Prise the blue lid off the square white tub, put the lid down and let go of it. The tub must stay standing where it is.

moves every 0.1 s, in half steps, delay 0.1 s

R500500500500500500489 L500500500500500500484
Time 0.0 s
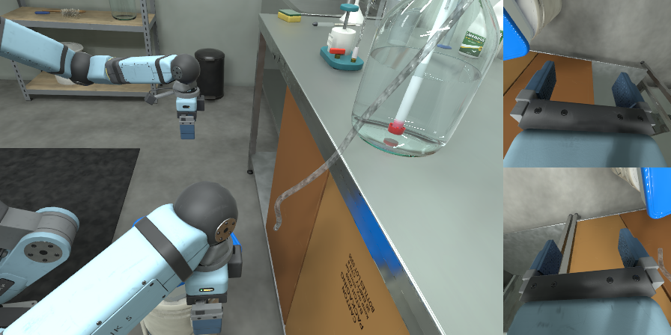C537 R491615316500600500489500599094e420595249 L461623453500600500489500599094e372598493

R489508521502498496500 L495512487490500499500
R472520554504492491480 L482530466475500497469
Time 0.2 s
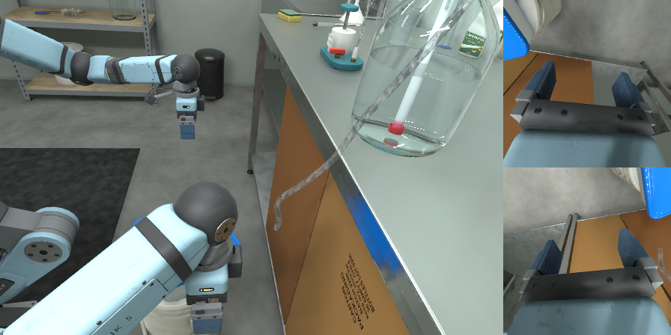C537 R491616316500600500489500599083e420595249 L460623453500600499489501599094e372598493

R461528575503490486500 L475542454466498494500
R457530580503490486489 L476544452464498494480
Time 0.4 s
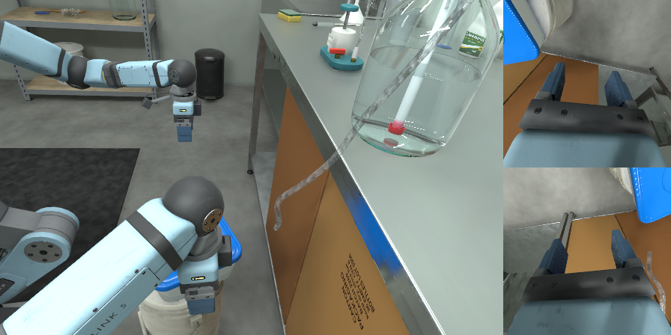C537 R487618324505600502485499599073e419597251 L458628448502599487489513599063e368601493

R457528580504490488500 L476544449462500495500
R458528581504488488489 L475544450463500497485
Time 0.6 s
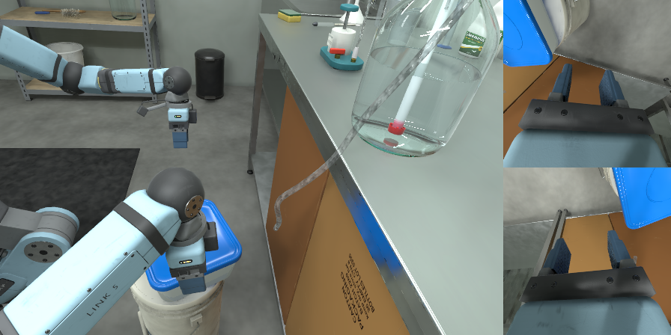C537 R482622332510599504481498598062e418600254 L455633443504596474488527596047e364606492

R459526580505488485500 L476542452465498496500
R457526580503490486490 L474542453464498494484
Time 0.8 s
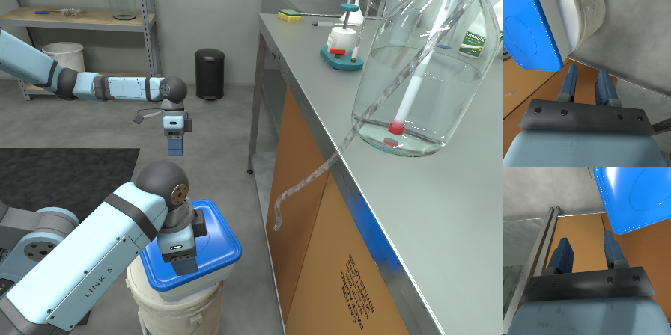C537 R477625342515599506477498597051e416603258 L453637437505592460489540591032e359611490

R458524581503490486500 L474542453464498494500
R459524580506490487489e493518535 L475542454463498497485
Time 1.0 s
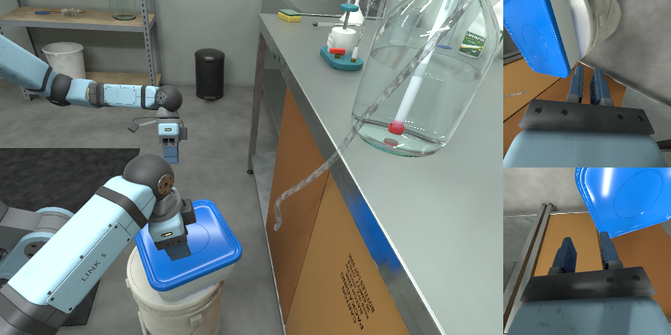C537 R472627351520598508473498596041e415606262 L450642432508585448489553584015e353615487

R457526580506490487500 L475542454463500497500
R458526581503488486500 L473540455464500494500
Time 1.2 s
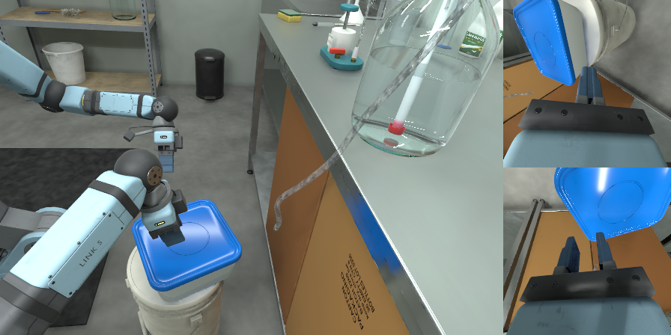C537 R468630359525596511469497595030e414608266 L447647427509576436489565576000e348619484

R458526581503488486500 L473540455464498494500
R457526580506490487500 L473540455465498496500
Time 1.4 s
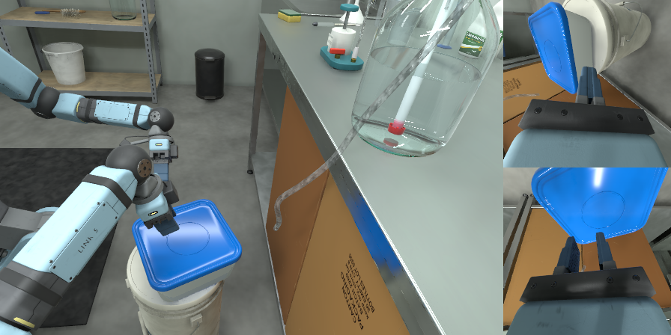C537 R463633369529595513464498593030e413611271 L444651422511566426491575566000e343623480

R457526580506490487500 L473540455465498496500
R459526580503490486500e490510546 L472540456464498494500
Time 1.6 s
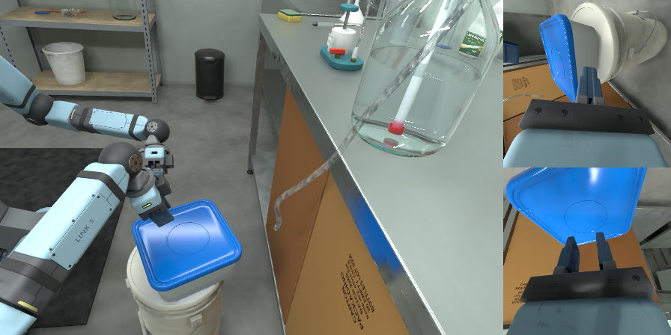C537 R458636378533593516461498592030e411613276 L441656416513555418492583555000e338627476

R460528577503490486500 L475536459464500494500
R461532575506488487500 L480532458465500496500
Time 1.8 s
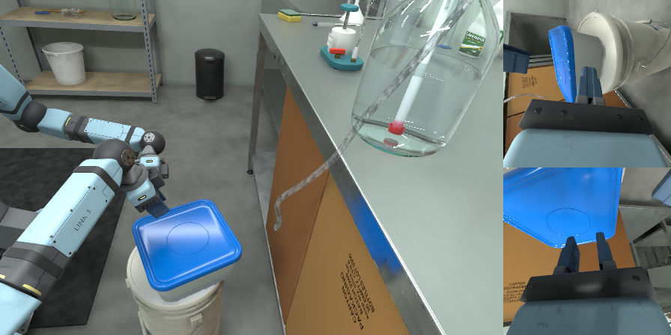C537 R453639387538591519457499590030e410614282 L438660412515542411494591542000e334631470

R468536559504490488500 L489522462469498495500
R480540533504494491500 L498512466476498498500
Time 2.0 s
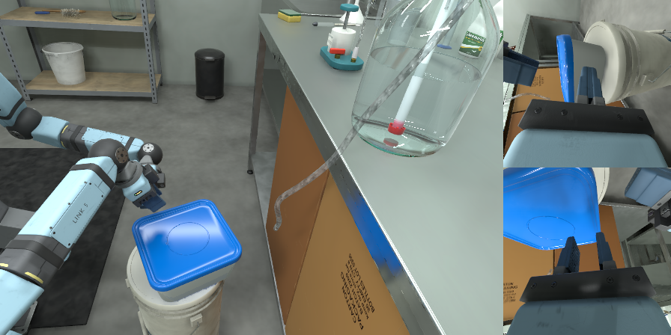C537 R449643395541588523453499588030e408616287 L436663407515530406495595529000e331634464

R492530514502496496500 L504504479486500499500
R499514503 L502502492
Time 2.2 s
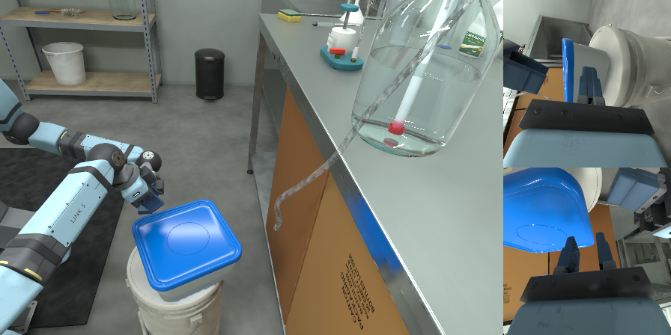C537 R447647398543587524452500587030e406617289 L436664404516522404496598522000e331636459

R500502500
hold
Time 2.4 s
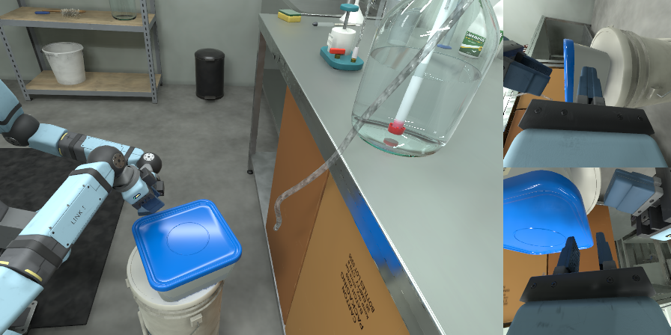C537 R447648398543587524451500587030e406618289 L436664403516521404496598521000e331636458

hold
R500516500 L507500491
R500542500 L514500477
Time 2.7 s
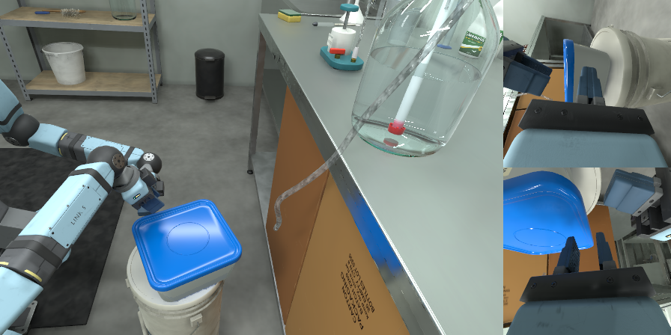C537 R447648398543587524451500587030e406618289 L436664403516521404496598521000e331636458

R502546499 L518498468
R500528500e499502498 L519498465
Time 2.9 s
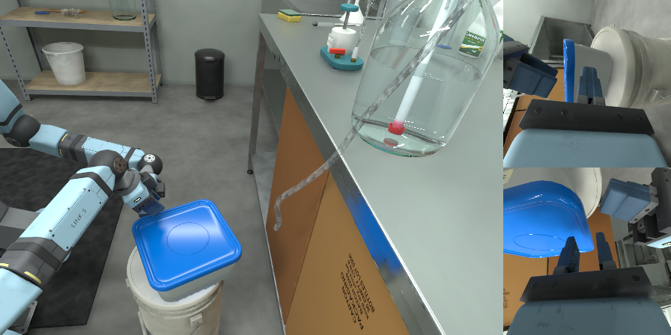C537 R447653398543587524451500587030e404619289 L438664401516521404496598521000e333637457

R498512501 L513500476
L505500490
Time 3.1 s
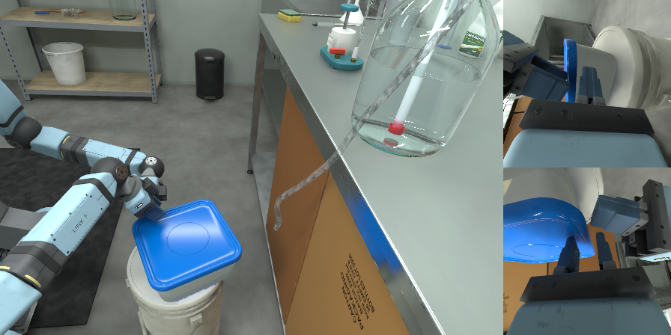C537 R447656398543587524451500587030e404619289 L440664397516521404496598521000e335637454

R500504500500500500500
R500504500500500500470
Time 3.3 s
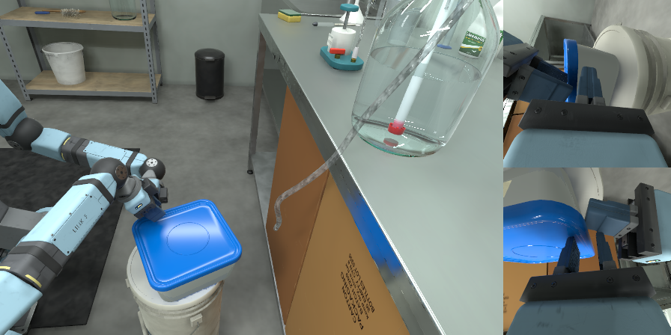C537 R447656398543587524451500587030e404619289 L441664396516521404496598521000e336637454

hold
hold
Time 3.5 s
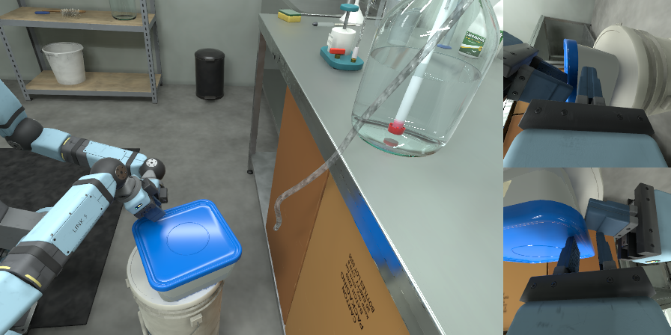C537 R447656398544587524451500587029e404619289 L441664396516521404496598521000e336637454

hold
hold
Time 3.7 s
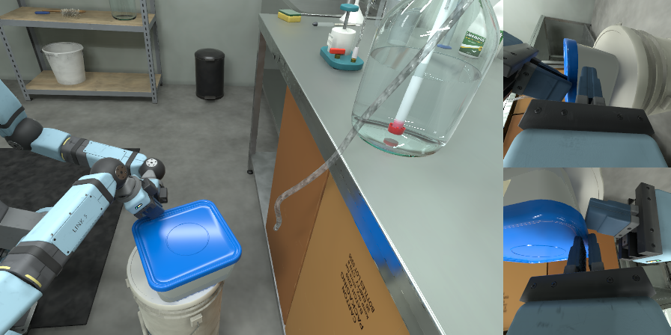C537 R447656398544587524451501587008e404619289 L441664396516521404496598521000e336637454

R498504504
R496504509
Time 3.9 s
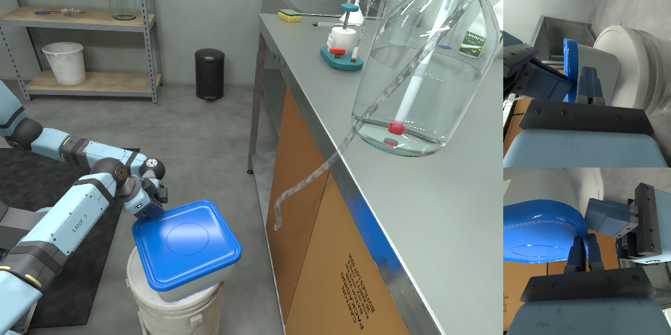C537 R447656398544587524451500587008e404619289 L441664396516521404496598521000e336637454

R492502514
R491502517
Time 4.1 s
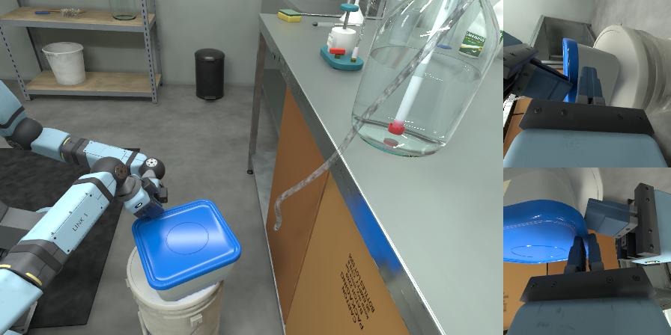C537 R447656399544587523451501587008e404619290 L441664396516521404496598521000e336637454

R490498515
R493492511
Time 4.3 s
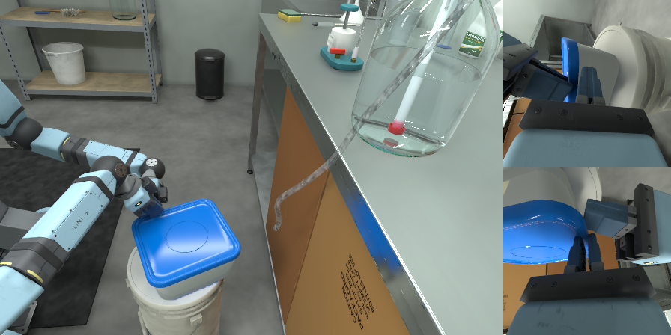C537 R447656399544587523451502587008e404619291 L440664396516521404496598521000e335637454

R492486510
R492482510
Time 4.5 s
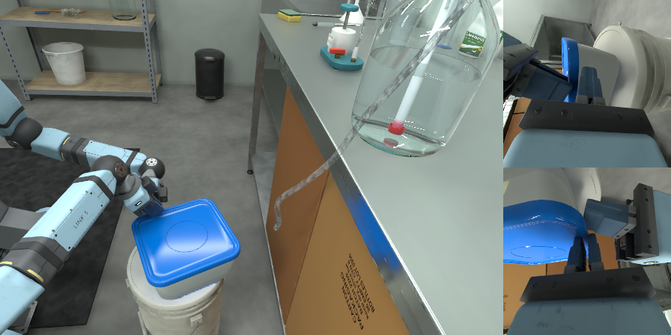C537 R447656400544587523451502587008e404619291 L440664397516521404496598521000e335637454

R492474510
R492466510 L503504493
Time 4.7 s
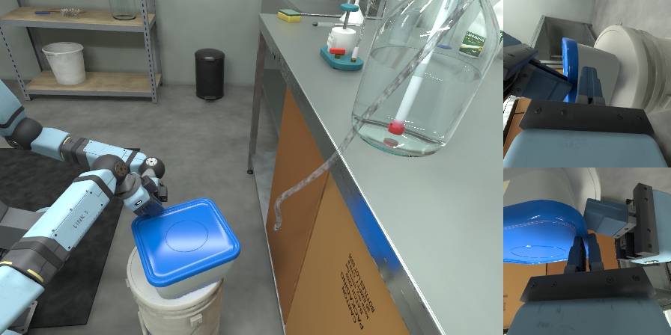C537 R447655399544587523451502587008e404619291 L440664397516521403497598520000e335637454

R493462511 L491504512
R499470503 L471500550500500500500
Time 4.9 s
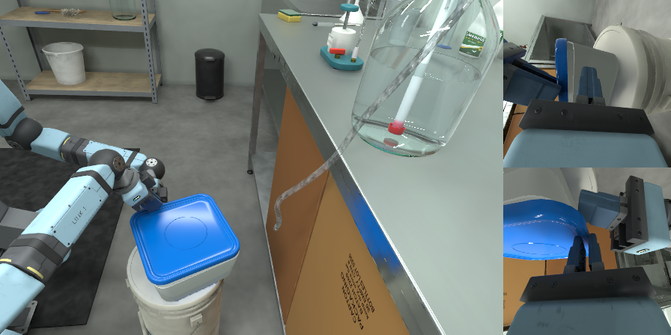C537 R446651401543587524451500587010e405618292 L440664396516521403497598520000e335637454

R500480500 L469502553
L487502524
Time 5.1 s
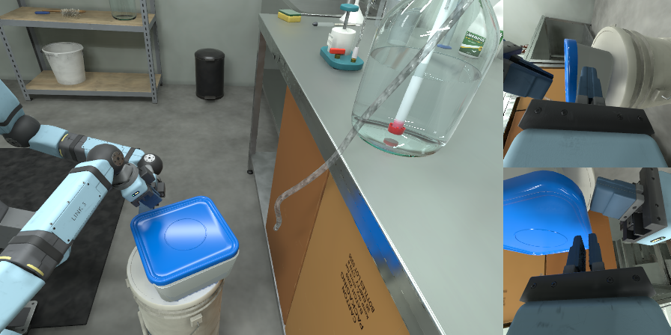C537 R446648401543587524451500587009e405618292 L437664403516521404497598521000e332637457

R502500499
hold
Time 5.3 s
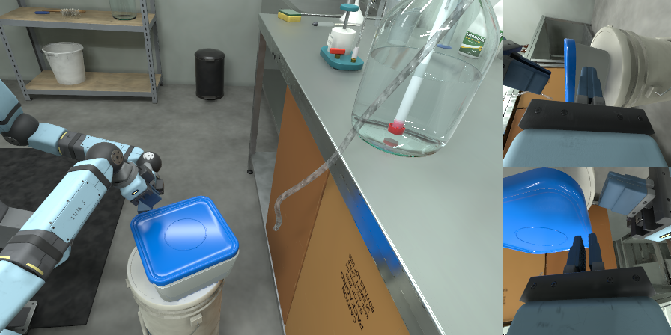C537 R446648401543587524451500587009e405618292 L436664404516521404497598520000e331636459

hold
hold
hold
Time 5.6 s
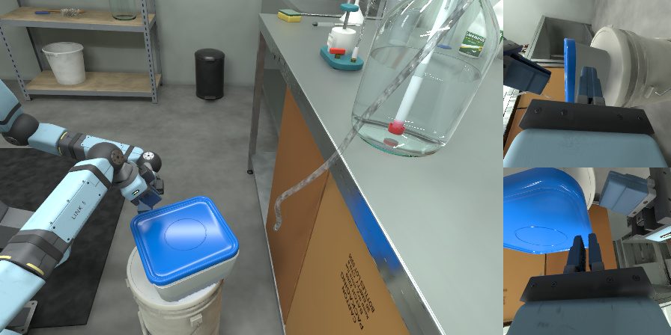C537 R446648401543587524451500587009e406618292 L436664405516521404497598520000e330636459

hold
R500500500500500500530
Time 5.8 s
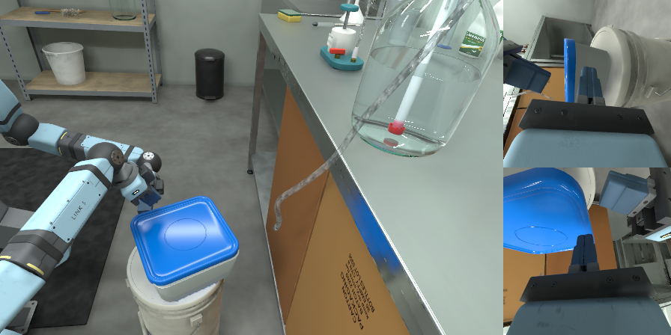C537 R446648401543587524451500587000e406618292 L436664404516521404496598520000e330636459

hold
hold
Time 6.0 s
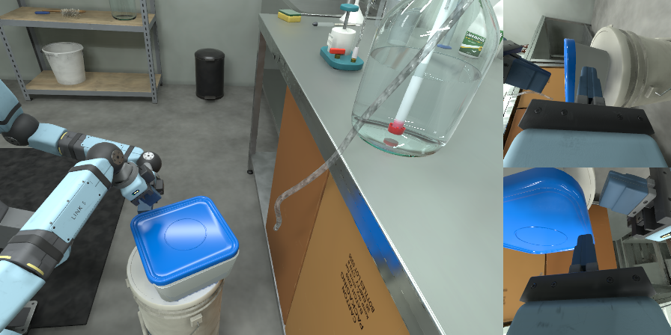C537 R446648401543587524451500587000e406618292 L436664404516521404497598520000e331636459

hold
hold
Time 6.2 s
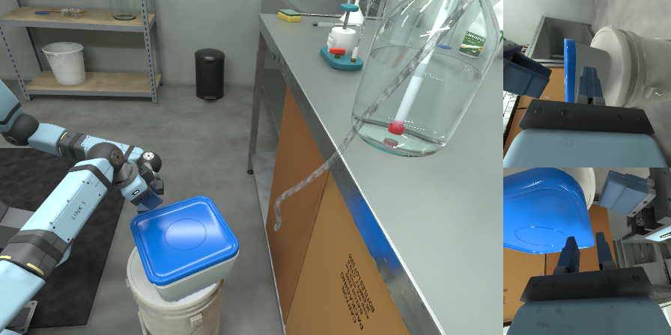C537 R446648401543587524451500587030e406618292 L436664404516521404497598520000e331636458

R498518501
R497544502500498500500
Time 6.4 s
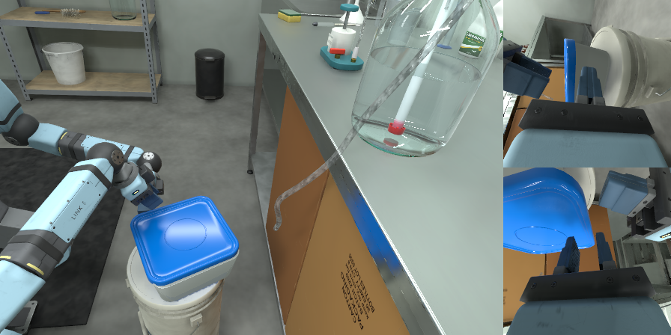C537 R446648401543587524451500587030e406618292 L436664404516521404497598520000e331636458

R497546502e490506499
R498530501e497502499
